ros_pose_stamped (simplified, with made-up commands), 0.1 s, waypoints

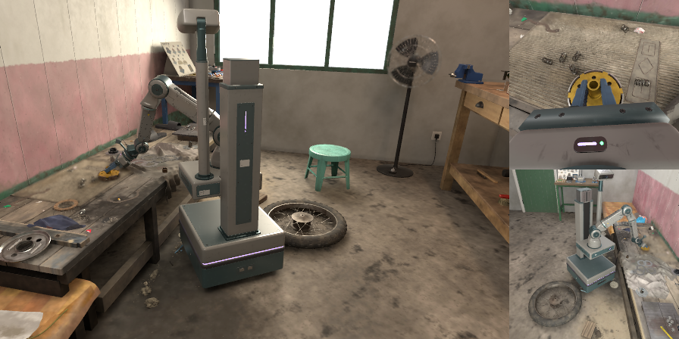R 349 558 51, 19 79 -58, 97 -23 1, 23. Base. Camera -1602 586 750, 85 -39 -35, -40 -91 3
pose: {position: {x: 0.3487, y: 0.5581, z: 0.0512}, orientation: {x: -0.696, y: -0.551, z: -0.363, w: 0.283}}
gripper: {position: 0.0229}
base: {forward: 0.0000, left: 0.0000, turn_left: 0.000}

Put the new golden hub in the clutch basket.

pose: {position: {x: 0.3487, y: 0.5583, z: 0.0442}, orientation: {x: -0.694, y: -0.552, z: -0.364, w: 0.285}}
gripper: {position: 0.0134}
base: {forward: 0.0006, left: 0.0000, turn_left: 0.000}
